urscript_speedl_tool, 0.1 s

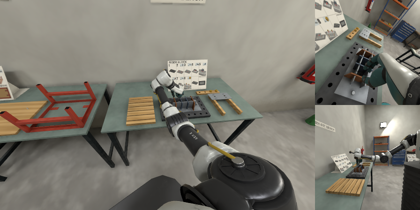R 151 508 650, 1 98 20, 100 -3 5, 18, tips 15 30 124, 24 63 126, 6 63 125, -9 40 66, -21 39 59. Base. Head -32 42. Camera 636, 1 68 73, 100 -1 0

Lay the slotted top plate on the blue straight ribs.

speedl(in_tool([0.003, 0.003, -0.019, 0.00, 0.00, 0.00]), a=5)
rq_move(207)
set_thumb([0.000, 0.000, 0.000])
set_index([0.000, 0.000, 0.000])
set_middle([0.000, 0.000, 0.000])
set_ring([0.000, 0.000, 0.000])
set_little([0.000, 0.000, 0.000])
set_base([0.000, 0.000, 0.00])
set_head([0.00, 0.00])
